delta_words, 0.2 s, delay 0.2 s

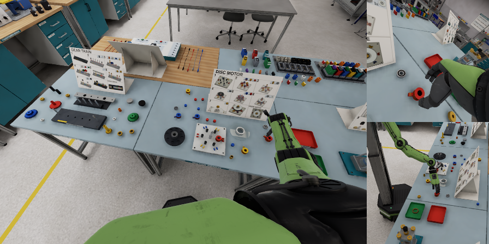R 550 747 413, 0 100 0, 98 0 21, 56, tips 15 11 125, 24 82 126, 7 82 125, -10 40 66. Base. Head -10 56. Camera 820, 0 83 56, 100 0 0

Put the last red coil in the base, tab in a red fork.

R down 40 near 1 open 1t500500500i500500500m500500500r500500500 B500500500
